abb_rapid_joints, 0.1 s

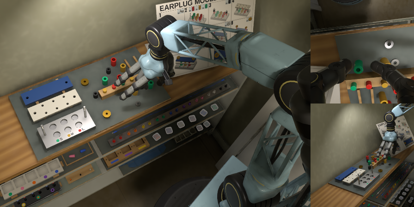R joints 30 6 23 118 -3 57 -69, 556 -75 77, 0 0 -100, 44 90 0, 33, tips 0 -31 176, 30 125 156, 0 26 178, -30 125 156. Torso joints 260. Camera 187 508 1108, 25 -44 -86, -74 -66 12
MoveAbsJ [29.9,6.3,22.7,117.5,-2.8,56.8,-69.3], vmax, fine, tool0;
g_MoveTo 33.4;
Set_thumb [0.0,-30.9,175.7];
Set_index [30.3,125.1,156.4];
Set_middle [0.0,25.8,177.8];
Set_ring [-30.3,125.1,156.4];
Set_torso [259.5];

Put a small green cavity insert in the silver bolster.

MoveAbsJ [25.8,7.2,17.9,116.5,-2.5,56.8,-78.2], vmax, fine, tool0;
g_MoveTo 27.4;
Set_thumb [0.0,-28.9,175.7];
Set_index [30.3,125.1,157.4];
Set_middle [0.0,26.8,177.8];
Set_ring [-30.3,125.1,157.4];
